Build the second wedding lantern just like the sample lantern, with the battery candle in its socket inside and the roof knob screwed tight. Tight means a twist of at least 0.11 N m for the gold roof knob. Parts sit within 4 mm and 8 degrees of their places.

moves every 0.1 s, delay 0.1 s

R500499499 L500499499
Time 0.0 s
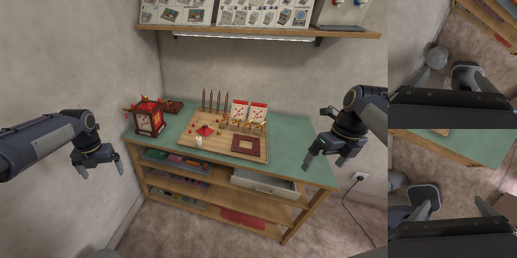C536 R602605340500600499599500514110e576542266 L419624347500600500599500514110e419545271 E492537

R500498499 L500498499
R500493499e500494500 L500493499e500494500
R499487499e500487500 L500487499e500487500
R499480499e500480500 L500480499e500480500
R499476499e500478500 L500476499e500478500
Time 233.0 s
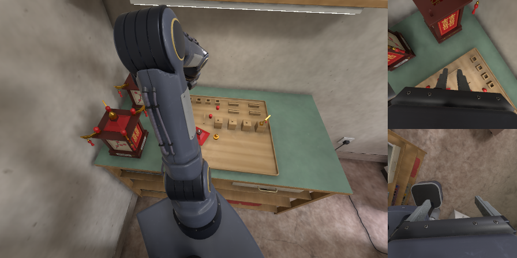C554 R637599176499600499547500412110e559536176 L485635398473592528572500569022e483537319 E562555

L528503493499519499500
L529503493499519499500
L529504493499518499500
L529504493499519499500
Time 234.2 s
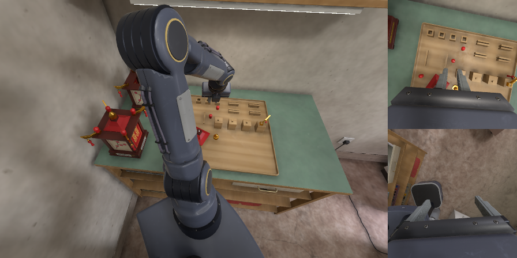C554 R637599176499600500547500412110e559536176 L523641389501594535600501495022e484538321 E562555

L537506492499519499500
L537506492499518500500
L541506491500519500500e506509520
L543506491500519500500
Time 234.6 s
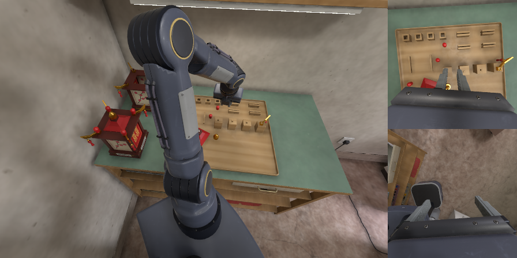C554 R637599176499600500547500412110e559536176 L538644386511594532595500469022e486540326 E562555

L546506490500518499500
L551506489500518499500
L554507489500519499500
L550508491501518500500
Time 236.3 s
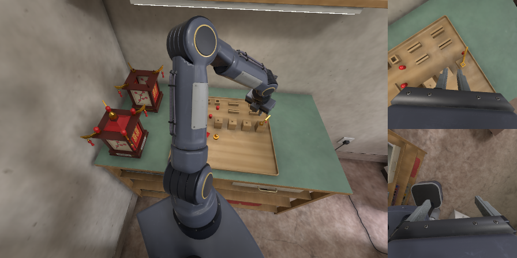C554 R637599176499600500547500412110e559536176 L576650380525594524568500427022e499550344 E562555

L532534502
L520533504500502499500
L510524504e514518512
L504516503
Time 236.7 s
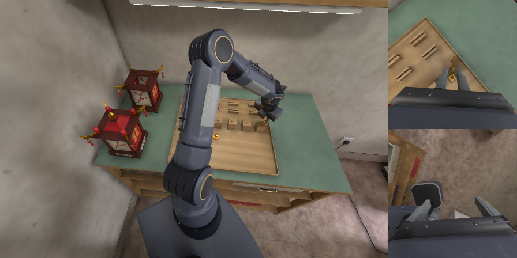C555 R636600176499600500547500412110e558536175 L587663381527594521562500421022e510560352 E562555

L502511502
L501506502
L500504501
L500501500
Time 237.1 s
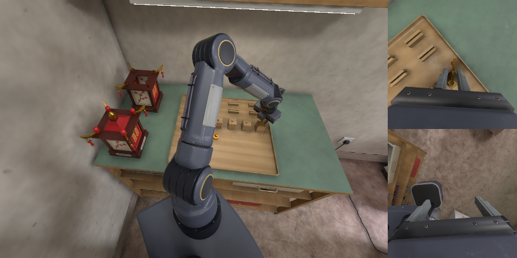C555 R636599176499600500547500412110e558536175 L588668382527594521562500422022e512564354 E562555

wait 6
L500499499
hold
hold
hold
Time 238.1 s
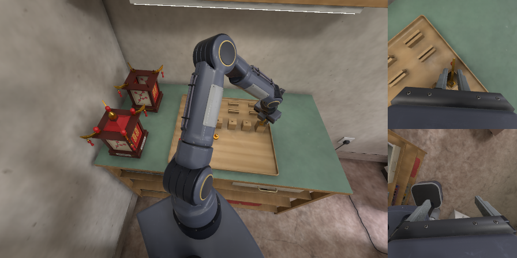C555 R636599176499600500547500412110e558536175 L589668381527594521562500422022e513564354 E562555

L499500499
L499500499500500500478
hold
hold
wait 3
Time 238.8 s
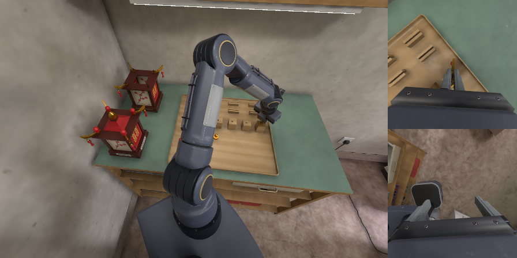C555 R636599176499600500547500412110e558536175 L589668381527594521562500422005e513564354 E562555

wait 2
L499495499
L499490499
L499484499
L498480500500501500500
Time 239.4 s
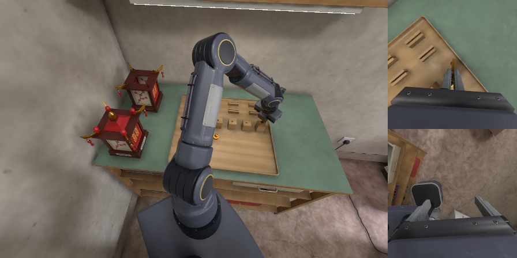C555 R636599176499600500547500412110e558536175 L589666381527594521562500422005e512563354 E562555

L493469501500503500500
L487461501499505500500
L481464501499508500500
L477475501500511501500
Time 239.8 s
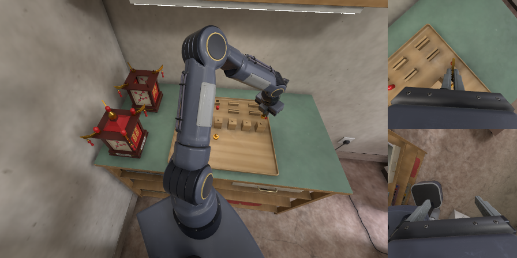C554 R636599176499600500547500412110e558536176 L584651382529594519556499417005e503557350 E562555

L471485502500512501500
L464487504500513500500
L457489506499513500500e462493491
L453490507499513500500
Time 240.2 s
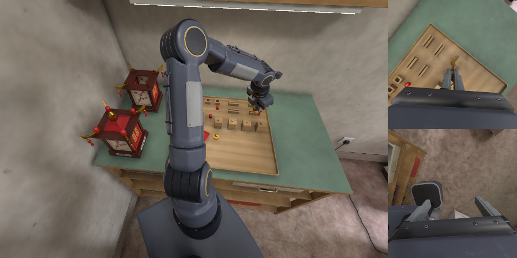C555 R637599176499600500547500412110e558536175 L573646383531594514543500410005e494553347 E562555

L449491508500513500500
L447492508500513500500
L444493509500513500500
L444493509500513500500
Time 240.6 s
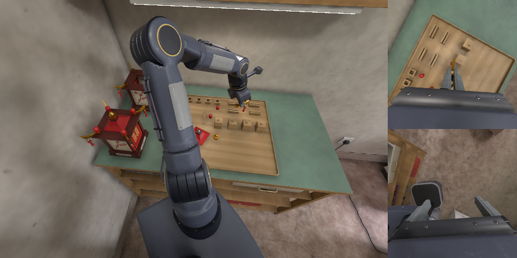C554 R637599176499600500547500412110e559536176 L552643386533594508526499403005e480550340 E562555

L444494510500513500500
L445494509500513500500e480497486
L447494509500513500500
L449492508500514501500
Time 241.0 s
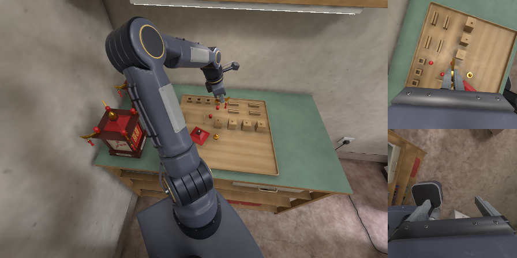C554 R637599176499600500547500412110e559536175 L527640390534594501506499400005e469547332 E562555

L453491508500515501500
L456491508500516500500
L456491509500517500500
L456491510500517500500
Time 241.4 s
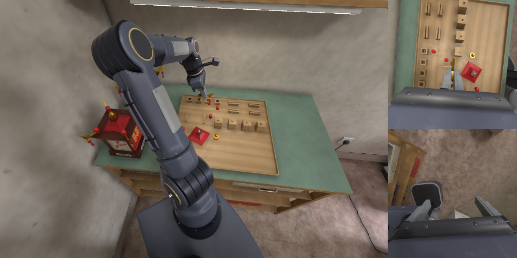C554 R637599176499600500547500412110e559536175 L509636394534594494483499401005e464549331 E562555

L456491510500517500500
L457491510500517500500e482515507
L457491510500517501500e482517508
L458492510500517501500
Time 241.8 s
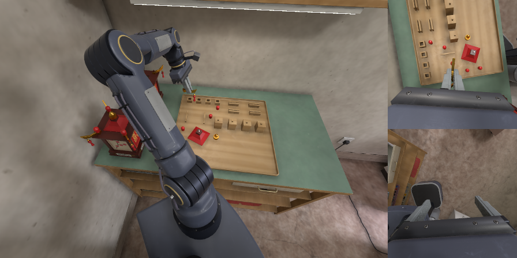C555 R637599176499600500547500412110e559536175 L493633398532594487462500407005e459553332 E562555

L457493510500517500500
L456494510500516500500
L454496510500516500500
L454497509500517500500
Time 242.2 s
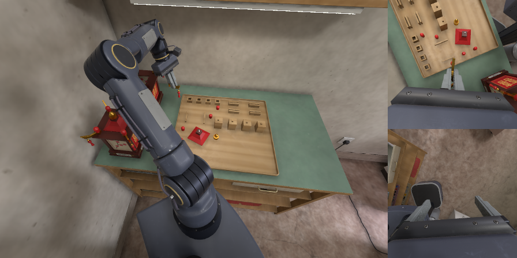C555 R637599176499600500547500412110e559536175 L475630402528594480442500419005e452560336 E562555

L454499509500516500500
L455501509500514501500
L458504508500511501500
L466505506500509501500
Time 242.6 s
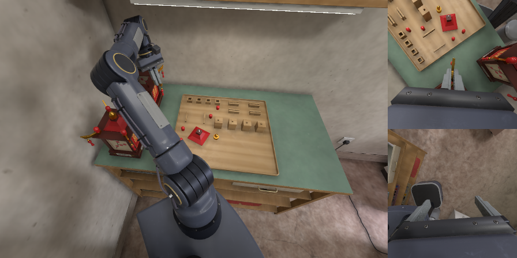C555 R637599176499600500547500412110e559536175 L454630406522594474425499434005e448572344 E562555

L476506504
L487505502501502500500
L494503500
hold
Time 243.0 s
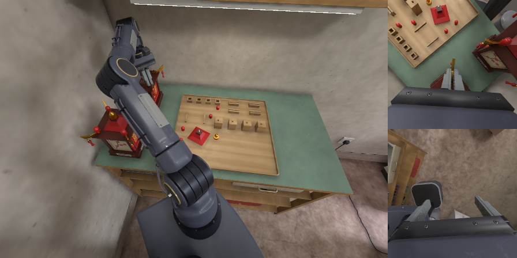C555 R637599176499600499547500412110e559536175 L447633408521594473421500438005e448576346 E562555

hold
L500499500
hold
L500499499
hold
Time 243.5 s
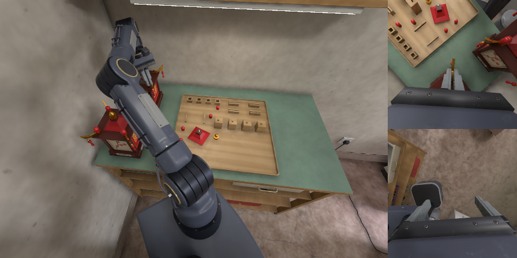C555 R637599176499600499547500412110e559536175 L447633408521594473422499438005e448576346 E562555

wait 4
L501499499
hold
hold
hold
L500500499499500500500
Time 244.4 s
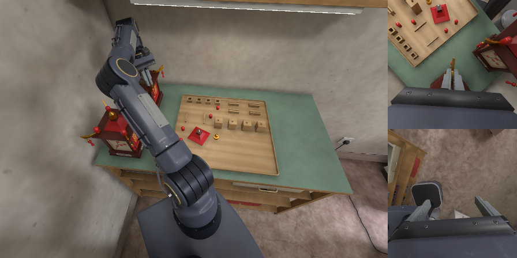C555 R637599176499600499547500412110e559536175 L447633408521594473422500438005e448576346 E562555

L500502499
L500503499
L500502499500500499500
L500502499
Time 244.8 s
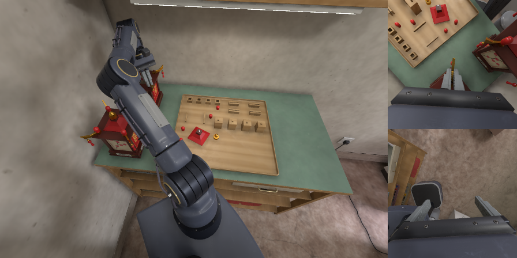C555 R637599176499600499547500412110e559536175 L447634408521594472422499438005e448576347 E562555

L500502499
L500503499
L500503499
L500503499
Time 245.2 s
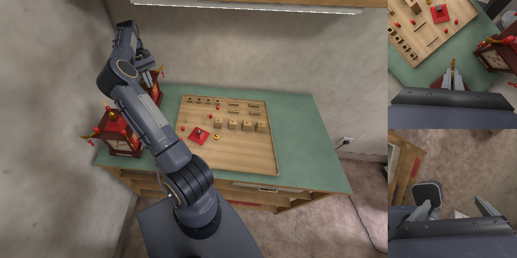C555 R637599176499600499547500412110e559536175 L447635408521594472422500438005e447577347 E562555

L500503499
hold
hold
hold
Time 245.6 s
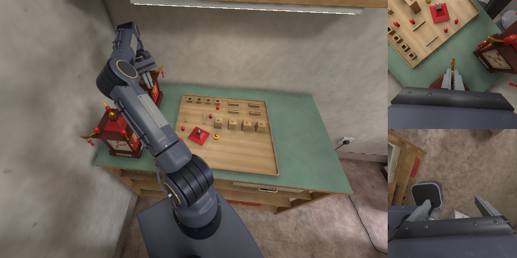C555 R637599176499600499547500412110e559536175 L447636408521594472422500438005e447577347 E562555

L500502499
L500505499
L500506499
L500505499
L500503499
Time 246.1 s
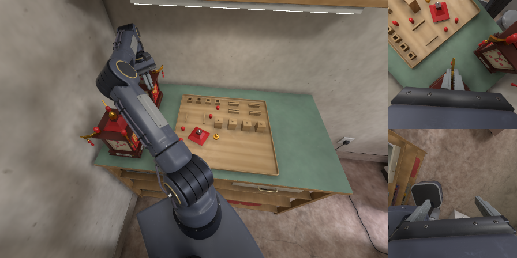C555 R637599176499600499547500412110e559536175 L448638408521594472422500438005e447578347 E562555

L500502499
hold
hold
L500500499500500500517
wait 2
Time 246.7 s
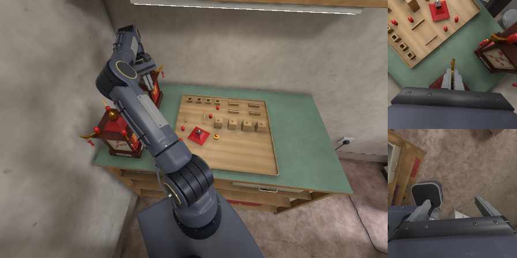C555 R637599176499600499547500412110e559536175 L447639408521594472422500438005e446578347 E562555

hold
hold
hold
hold
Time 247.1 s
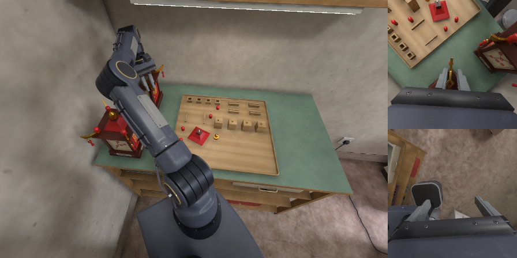C555 R637599176499600499547500412110e559536175 L447639408521594472422499438022e446578347 E562555

hold
L500492500
L500483501
L503474501500496500500
L511473501500492501500
L529479499501488501500e503482490
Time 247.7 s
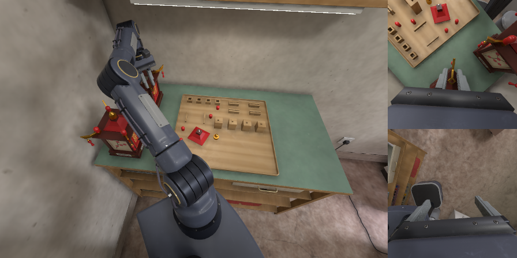C555 R637599176499600499547500412110e559536175 L448634408522594473423500436022e448577347 E562555

L545489496501484500500
L546497494500482499500
L541501494500481499500
L535506494500482498500
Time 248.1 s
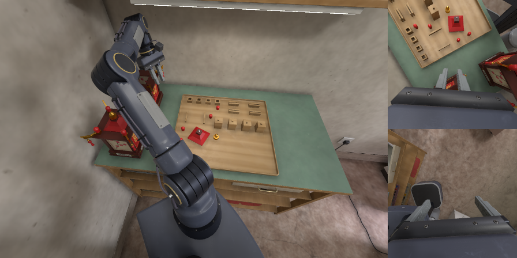C555 R637599176499600499547500412110e559536175 L463629408526594478437500422022e449569342 E562555

L531510492499482498512
L529514491499482498500
L527517490500481498500
L527519490500481498500
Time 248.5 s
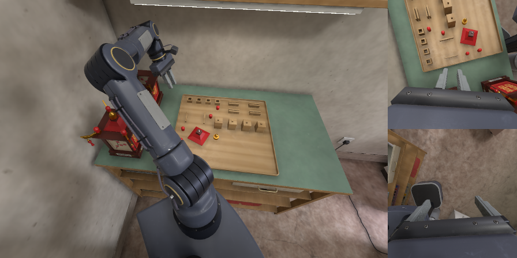C555 R637599176499600499547500412110e559536175 L478634404534593486463500407022e451561336 E562555

L527521490499482498500
L528521491499482498500
L529521493500482498500
L533523493500483498500
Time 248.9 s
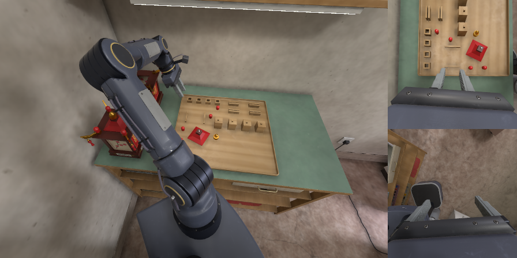C555 R637599176499600499547500412110e559536175 L487641401538592494485499401034e453558333 E562555

L536523494500485499500
L539526494500486500500
L541528493501487500500
L538531494501488500500
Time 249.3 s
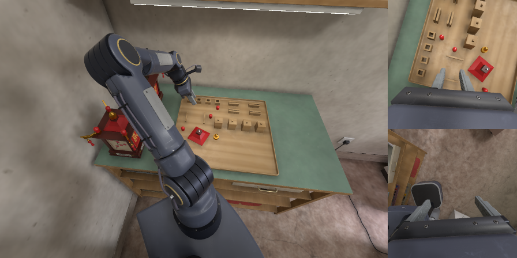C554 R637599176499600499547500412110e559536175 L502652399540592502508499400034e457556335 E562555

L536534496501488500500
L530538499500492500500
L524540502500496500500
L516535503
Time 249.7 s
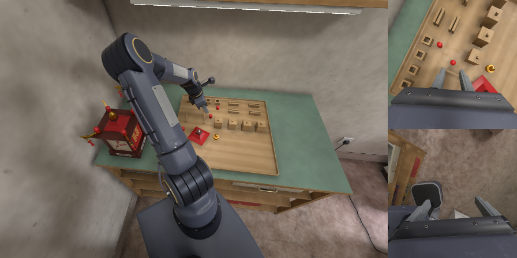C554 R637599176499600500547500412110e559536176 L517666398539592509523500403034e461560343 E562555

L511525502
L506516501
L504511501
L503507501
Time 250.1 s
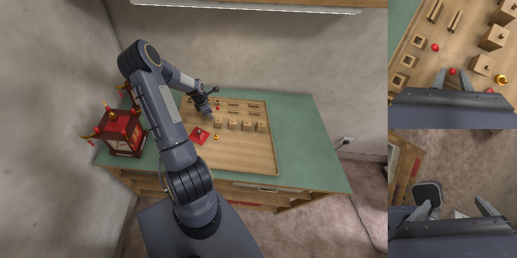C555 R637599176499600500547500412110e559536175 L523678399539592509524499403034e464569352 E562555

L502505500
hold
hold
hold
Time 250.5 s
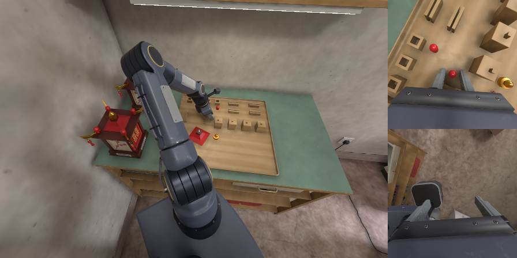C555 R637599176499600499547500412110e559536175 L523681399539592509524500403034e465570353 E562555

hold
hold
hold
L499499499
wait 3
L499499500500500499466
hold
hold
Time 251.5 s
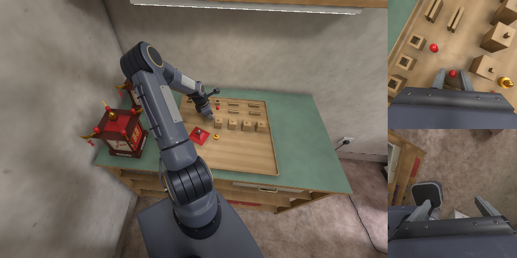C555 R637599176499600499547500412110e559536175 L523680399540591509524500403033e464570353 E562555

L500500499
hold
hold
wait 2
L499487499
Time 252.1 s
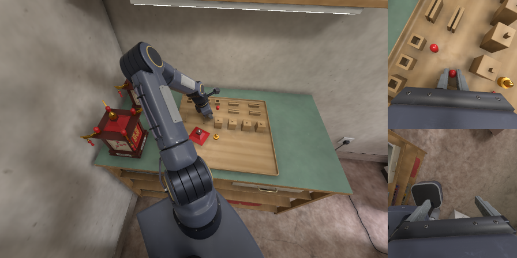C555 R637599176499600499547500412110e559536175 L523680399540591510524500403018e464570353 E562555

L497473500500499501500
L489459505500497501500e496476478
L481453509500495500500
L472453514500492499500
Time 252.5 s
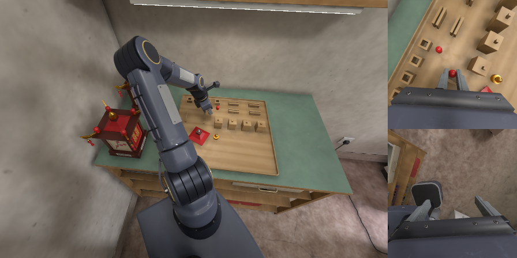C555 R637599176499600499547500412110e559536175 L520669400538592511527500404018e464564348 E562555

L469456517500490499500
L466461518500489500500
L462461520500487500500
L459463521500486500500
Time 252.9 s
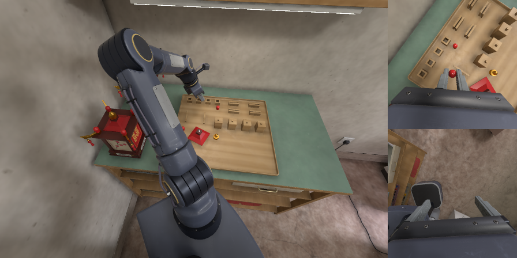C555 R637599176499600499547500412110e559536175 L507651408537592516541500409018e462555338 E562555

L457466522500487500500
L455470522500487500500
L454473523500486500500
L454479523500486500500
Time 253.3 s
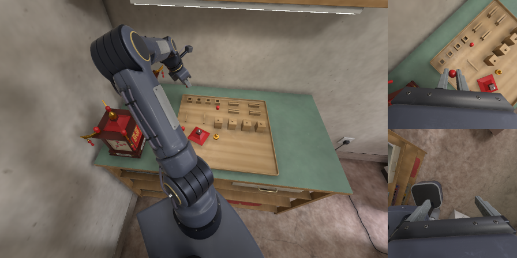C555 R637599176499600500547500412110e559536175 L487636418533591524560499420018e462551332 E562555

L453484523500487500500
L451488524500488500500e486514508
L449491525501488500500e484517511
L448493526501488500500e484521514
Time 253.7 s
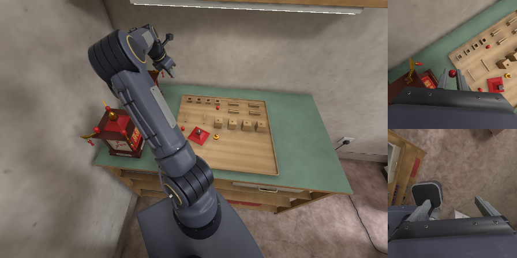C555 R637599176499600500547500412110e559536175 L470631426529592528571499430018e459554334 E562555

L450495526501489500500
L459499525500492501500
L468502522500495500500
L479504517
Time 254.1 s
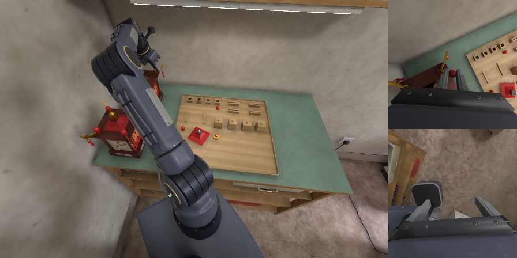C555 R637599176499600500547500412110e559536175 L451630437525591532580499440018e454564341 E562555

L487505511
L494503506
hold
hold
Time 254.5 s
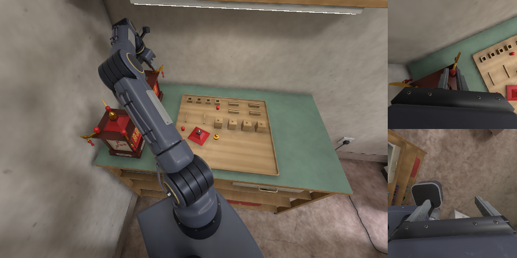C555 R637599176499600499547500412110e559536175 L446632441525591532581499441018e452571346 E562555

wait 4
L501498499
hold
L501499499
hold
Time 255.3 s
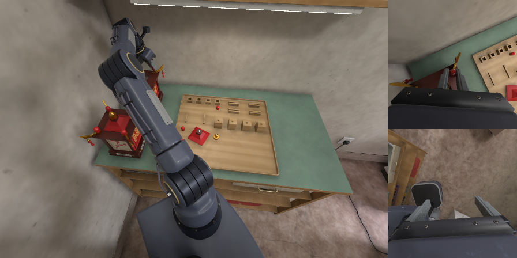C555 R637599176499600499547500412110e559536175 L447632441525591533581499441018e452571346 E562555

hold
L500500499
L501502500500500501500
L501503500
L500503500
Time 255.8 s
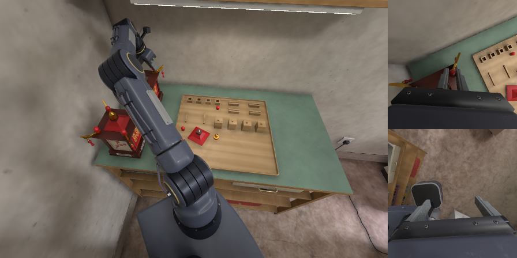C555 R637599176499600499547500412110e559536175 L447632441524591532581500441018e452571346 E562555

L499503499
L500503499
L500502498
L500502498
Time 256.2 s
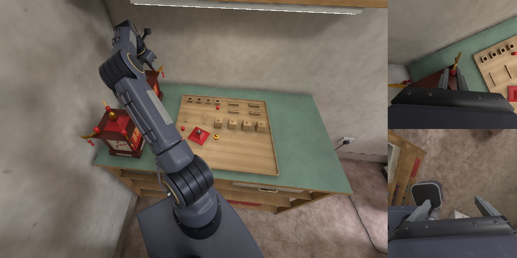C555 R637599176499600499547500412110e559536175 L447634441524592532581500441018e452572347 E562555

L500501499
hold
hold
hold
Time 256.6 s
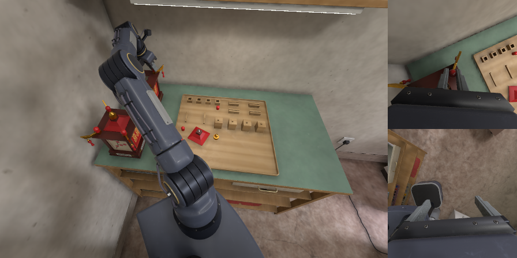C555 R637599176499600499547500412110e559536175 L447635441524592532581500441018e452572347 E562555

L500500499
L499502499
L499503499
L500503498
L501503499
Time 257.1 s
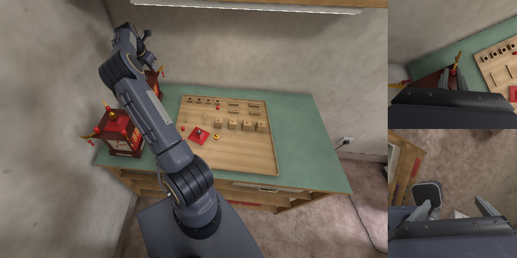C554 R637599176499600500547500412110e559536176 L447635441524592533581500441018e452572347 E562555

L500504499
L500505500
L500506499
hold
hold
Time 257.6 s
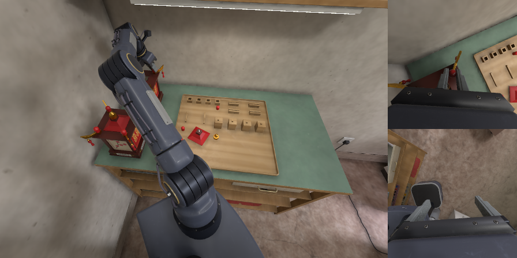C554 R637599176499600500547500412110e559536176 L447635441524591533581500441018e452572347 E562555

hold
L500507500
L500509501
L500511501
L500512501
hold
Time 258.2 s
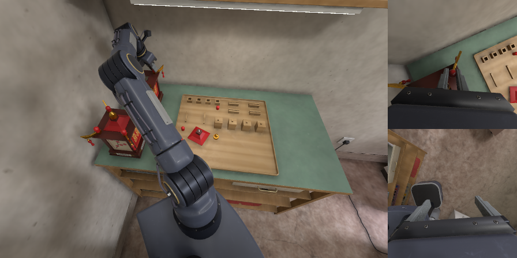C554 R637599176499600500547500412110e559536176 L447635442524591533581500441018e452572347 E562555

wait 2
L500509500
L500506499
L500503499
L500500498
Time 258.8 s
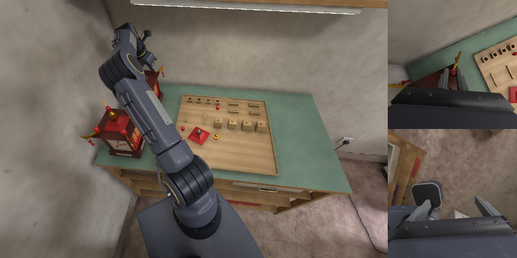C554 R637599176499600500547500412110e559536176 L447635442524591533581500441018e452572347 E562555

L500498498
L500497499
L500497499
hold
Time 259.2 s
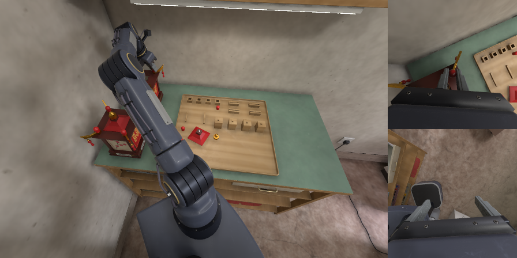C555 R637599176499600499547500412110e559536175 L447635441524591533581500441018e452571346 E562555

hold
L500499499
L500500499500500500516
hold
L500500498
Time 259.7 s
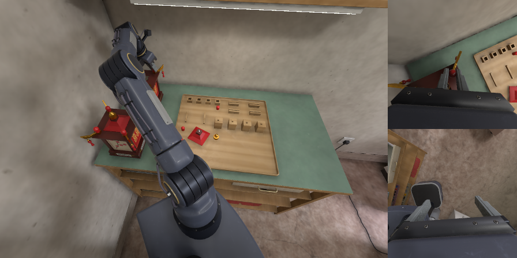C555 R637599176499600499547500412110e559536175 L447635441524592533581500441018e452572347 E562555

hold
hold
hold
hold
